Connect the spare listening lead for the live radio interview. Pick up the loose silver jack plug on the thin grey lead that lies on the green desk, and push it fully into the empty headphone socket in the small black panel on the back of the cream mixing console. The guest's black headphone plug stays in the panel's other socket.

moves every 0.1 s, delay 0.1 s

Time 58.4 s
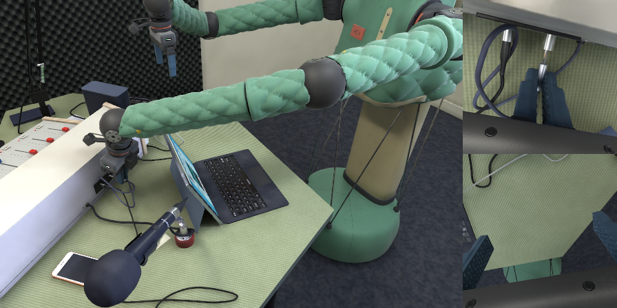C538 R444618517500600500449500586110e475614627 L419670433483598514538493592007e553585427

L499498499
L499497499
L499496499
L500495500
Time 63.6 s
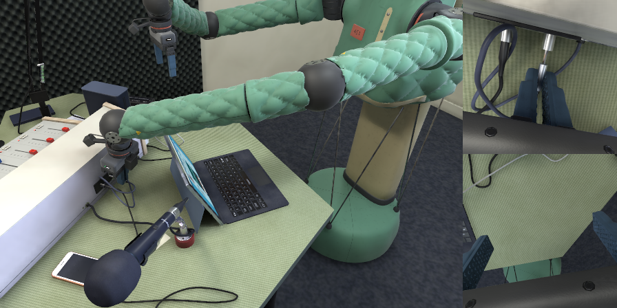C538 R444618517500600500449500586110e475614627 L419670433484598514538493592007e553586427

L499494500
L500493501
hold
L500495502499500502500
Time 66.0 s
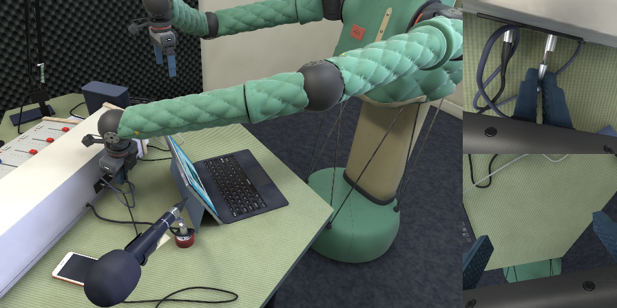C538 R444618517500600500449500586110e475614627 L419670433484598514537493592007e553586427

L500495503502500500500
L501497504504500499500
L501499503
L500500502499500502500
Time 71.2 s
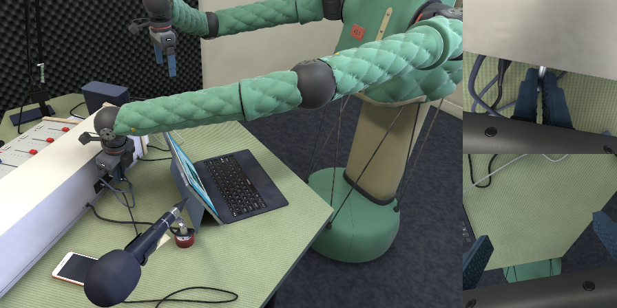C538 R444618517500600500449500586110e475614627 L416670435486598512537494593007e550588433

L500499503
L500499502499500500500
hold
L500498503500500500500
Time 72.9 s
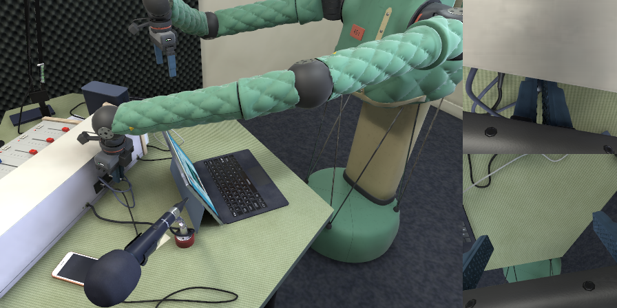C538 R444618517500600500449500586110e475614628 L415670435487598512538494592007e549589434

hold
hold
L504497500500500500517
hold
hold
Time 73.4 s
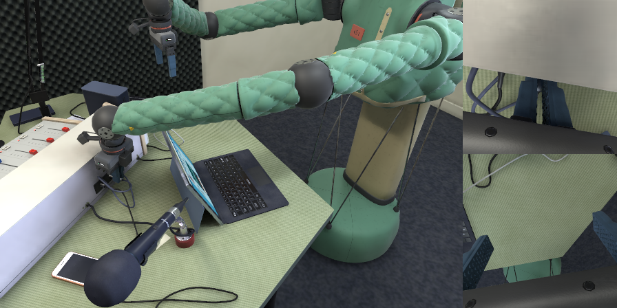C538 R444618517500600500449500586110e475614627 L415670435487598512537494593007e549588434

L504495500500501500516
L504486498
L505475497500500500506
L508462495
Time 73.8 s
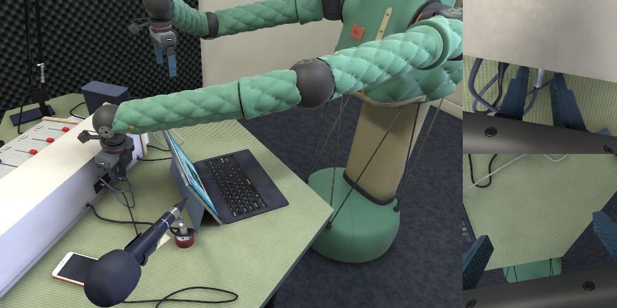C538 R444618517500600500449500586110e475614627 L416667434487598512538494592031e550585431

L511454495500500500510e501483497
L516451494e506478492
L518453495500500500504e506480491
L515464496e502489497
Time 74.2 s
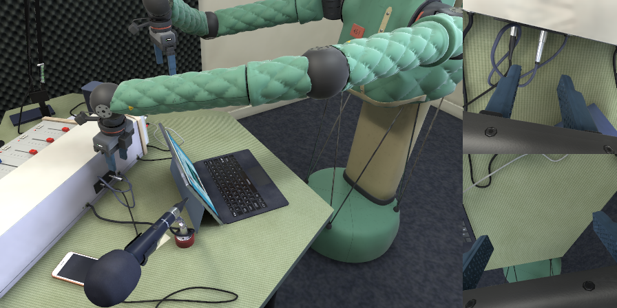C538 R444618517500600500449500586110e475613627 L420651433487598512538494592041e554575425

L509473497e497495504
L505486499
L503494499
hold
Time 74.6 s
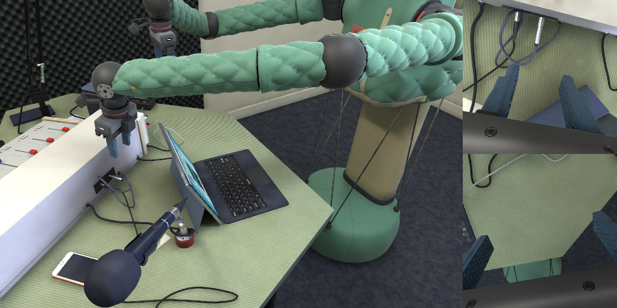C538 R444618517500600500449500586110e475614627 L424640432487598512538494592045e558568420

hold
hold
hold
hold
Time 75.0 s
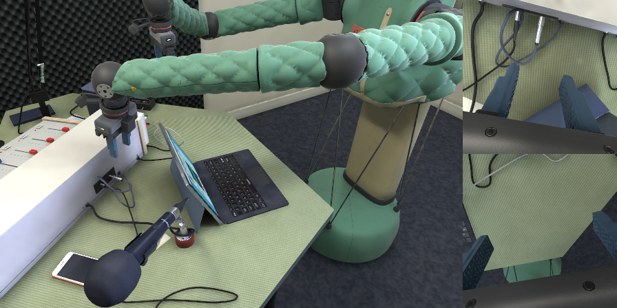C538 R444618516500600500449500586110e475614627 L424640431487598512538494592045e559568420

hold
hold
hold
hold
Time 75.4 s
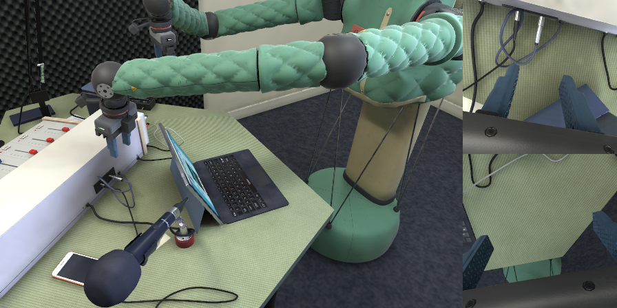C538 R444618517500600500449500586110e475614627 L424640431487598512538494592045e559568420

hold
hold
hold
hold
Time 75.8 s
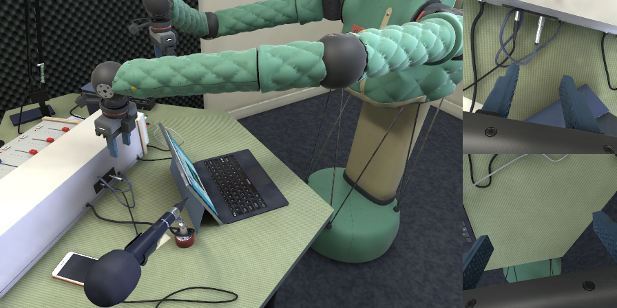C538 R444618517500600500449500586110e475614627 L424640431487598512538494592045e559568420

done
